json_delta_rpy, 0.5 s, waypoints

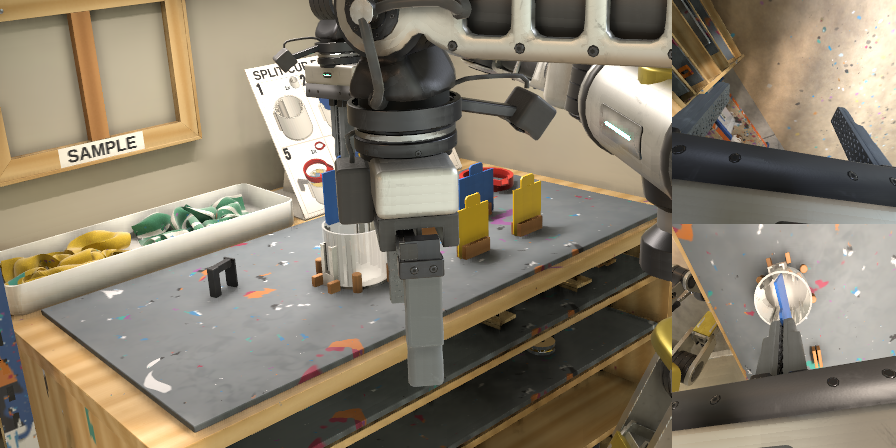R 378 -362 1066, 2 8 -100, 59 -80 -5, 2. L 358 317 1119, 0 0 -100, 0 100 0, 110. Base. Camera 410 838 1377, -1 -94 -33, -100 3 -7

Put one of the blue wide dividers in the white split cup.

{"right": {"position": {"x": -0.7, "y": -0.9, "z": -13.1}, "grip": 0.00}, "base": {"forward": -0.2, "left": 0.0, "turn_left": 0.0}}
